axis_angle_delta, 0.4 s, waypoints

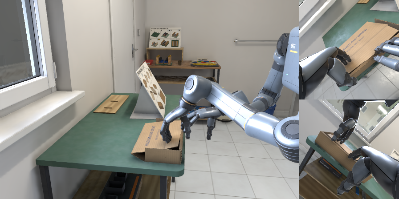R 470 -45 52, 36 1 -93, 93 10 36, 96, tips 17 -13 122, 28 99 125, 6 107 124, -18 107 122. L 547 58 80, -20 0 -98, -97 14 20, 55, tips 17 -10 124, 27 -83 125, 6 -81 125, -16 -83 121. Base. Camera 546 909 489, 13 -95 -29, -99 -13 -1

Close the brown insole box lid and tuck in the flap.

right position: 0.1 -0.6 -2.3; rotation: -0.21 0.96 -0.16 5.3; gripper: 8.5; thumb: 0.0 0.0 0.0; index: 0.0 -0.5 0.1; middle: 0.0 -2.0 0.3; ring: 0.0 0.0 0.0
left position: 1.8 -0.8 0.7; rotation: -0.06 -1.00 0.01 7.1; gripper: 4.4; thumb: 0.0 -1.2 -0.1; index: 0.0 0.8 -0.1; middle: 0.0 0.5 -0.1; ring: 0.0 0.5 0.0
